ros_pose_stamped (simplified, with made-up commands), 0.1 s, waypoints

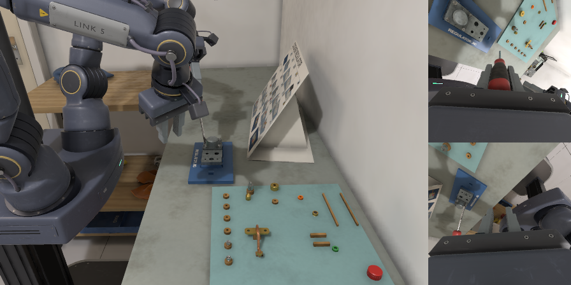R 383 -169 1058, -17 38 -91, -76 -63 -12, 24. L 419 44 1077, 16 -54 -83, 49 -68 54, 30. Base. Camera 498 -761 1350, -4 88 -47, 100 2 -4
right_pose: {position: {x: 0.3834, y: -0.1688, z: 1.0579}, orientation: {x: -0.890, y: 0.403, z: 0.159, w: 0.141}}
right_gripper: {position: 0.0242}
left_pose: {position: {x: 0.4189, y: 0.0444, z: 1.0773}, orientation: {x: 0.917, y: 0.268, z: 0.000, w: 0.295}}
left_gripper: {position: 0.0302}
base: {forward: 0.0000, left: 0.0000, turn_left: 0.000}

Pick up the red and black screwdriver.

right_pose: {position: {x: 0.3886, y: -0.1969, z: 1.0538}, orientation: {x: -0.940, y: 0.304, z: 0.131, w: 0.088}}
left_pose: {position: {x: 0.4304, y: 0.0565, z: 1.0793}, orientation: {x: 0.890, y: 0.379, z: 0.000, w: 0.252}}
left_gripper: {position: 0.0014}
base: {forward: 0.0000, left: -0.0001, turn_left: 0.000}
